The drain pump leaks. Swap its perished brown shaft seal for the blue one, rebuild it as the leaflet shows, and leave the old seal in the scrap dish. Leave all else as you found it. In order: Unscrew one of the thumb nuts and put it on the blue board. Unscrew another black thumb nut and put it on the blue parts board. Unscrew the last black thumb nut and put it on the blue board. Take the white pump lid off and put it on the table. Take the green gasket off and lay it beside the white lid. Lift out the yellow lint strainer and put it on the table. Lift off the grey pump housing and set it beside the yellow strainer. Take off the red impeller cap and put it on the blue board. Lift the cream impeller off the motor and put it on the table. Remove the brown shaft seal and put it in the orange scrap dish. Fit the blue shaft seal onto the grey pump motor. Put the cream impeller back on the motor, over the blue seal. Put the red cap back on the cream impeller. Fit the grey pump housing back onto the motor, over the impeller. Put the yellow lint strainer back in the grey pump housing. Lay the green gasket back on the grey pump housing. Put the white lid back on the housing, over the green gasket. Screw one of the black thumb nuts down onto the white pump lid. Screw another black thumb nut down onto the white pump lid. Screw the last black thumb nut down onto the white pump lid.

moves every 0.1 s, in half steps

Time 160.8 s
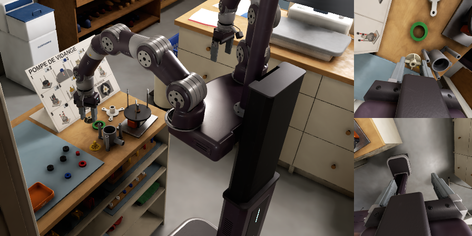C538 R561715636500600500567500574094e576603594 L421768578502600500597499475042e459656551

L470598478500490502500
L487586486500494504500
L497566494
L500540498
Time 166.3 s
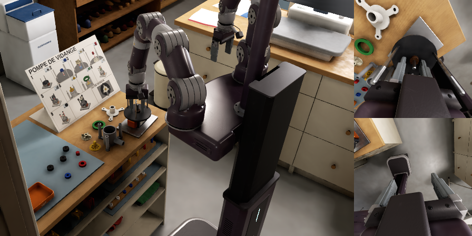C538 R562715636500600500567500574094e576604594 L472770601500600500600500508038e487652571

hold
hold
L500498498500500500462
hold
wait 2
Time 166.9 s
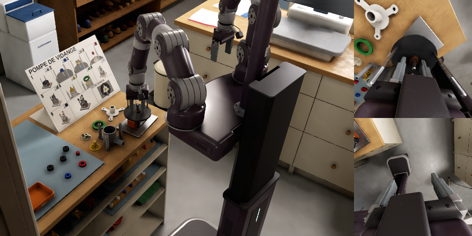C538 R562715636500600500567500574094e576604594 L472771601500600500600500508038e487653571

hold
hold
hold
hold
L500482498
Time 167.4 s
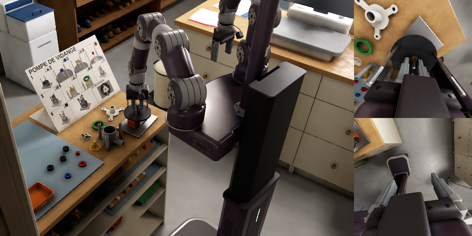C538 R562715636500600500567500574094e576604594 L472771601500600500600500508023e487653571

L502460496
L504430496
L504410496
L500402496
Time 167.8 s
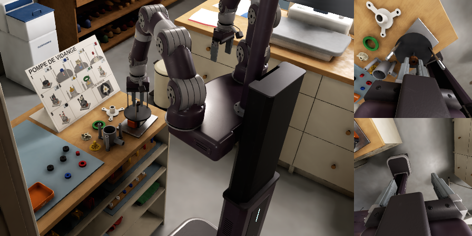C538 R561715636500600500567500574094e576604594 L472761601499600500600501508023e489642567

L498404498
L498428498
L498456500
L498480500
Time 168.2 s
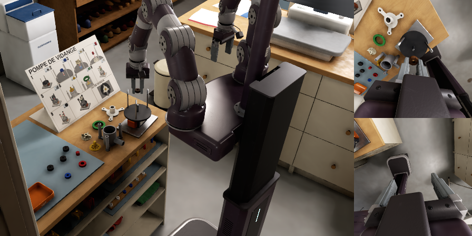C538 R562715636500600500567500574094e576604594 L472743601500600500600500508023e491631562

hold
hold
L502498496
L501496494
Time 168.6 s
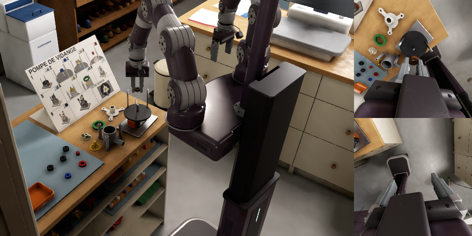C538 R561715636500600500567500574094e576604594 L472742601500600500600500508023e492631562

L490486481
L478476461
L459480437500496500500
L443494417500494500500
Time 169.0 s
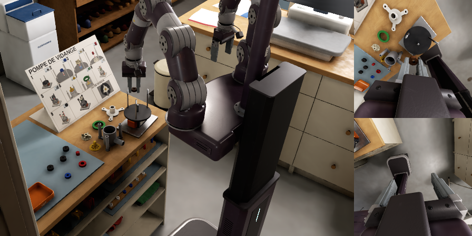C538 R562715636500600500567500574094e576604594 L469739596500600500600500508023e489627557

L434506406500492500500
L433514402498492500500
L435520402498492502500
L437526404500494502500
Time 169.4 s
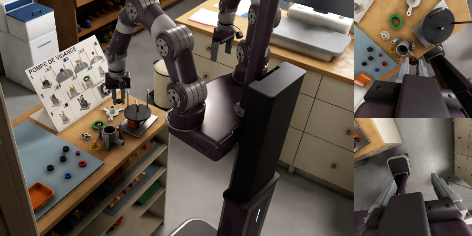C538 R561715636500600500567500574094e576604594 L454742574501600501599499515023e480626547

L438528406500494502500
L438528408498492502500
L436528406498492502500
L435526404498494502500
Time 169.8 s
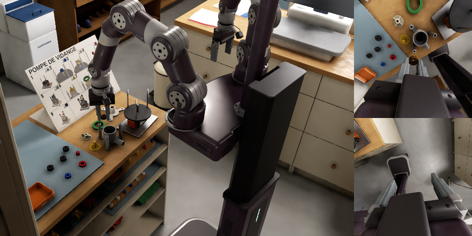C538 R561715636500600500567500574094e576604594 L440748555501600501598499520023e469630537

L436528406498494502500
L438530410498492502500
L439532415500492502500
L441530417500492502500
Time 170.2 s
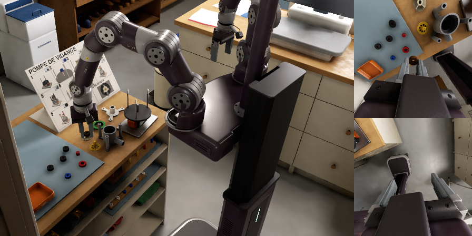C538 R561715636500600500567500574094e576604594 L427755536501600501597498524023e459636526

L441528417498494502500
L441526417498494502500
L441526415498492504500
L444526411498492504500
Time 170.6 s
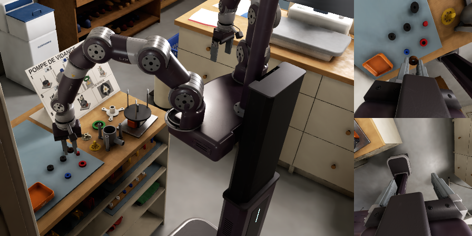C538 R561715636500600500567500574094e576604594 L415761519501600501596499530023e451644514

L442530411500494502500
L442532413500494502500
L442534413498492502500
L442536413498492502500
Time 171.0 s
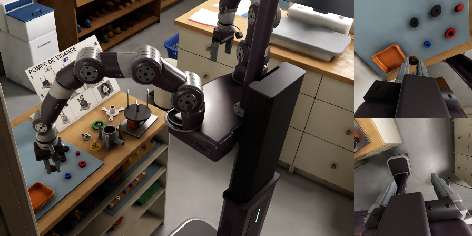C538 R561715635500600500567500574094e576604594 L402768500501600501594499534023e445656503

L445538415498494502500
L451542422498496504500
L462550441500496504500
L478556463500498502500
